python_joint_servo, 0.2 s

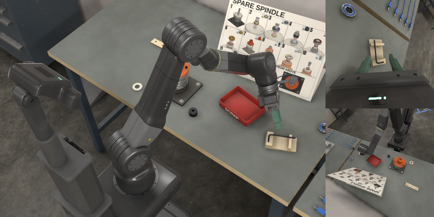R joints 17 41 88 -41 64 -116, 489 -320 84, -25 -53 -81, -79 -37 49, 54. Torso joints 421. Base. Camera -405 -671 1349, 43 45 -78, 64 -77 -9
arm.servo_j([0.298, 0.718, 1.532, -0.711, 1.109, -2.016])
arm.gripper.move(0.054)
torso.move(0.421)
base.move(0.000, 0.000, 0.000)

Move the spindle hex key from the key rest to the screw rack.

arm.servo_j([0.300, 0.721, 1.538, -0.729, 1.087, -2.013])
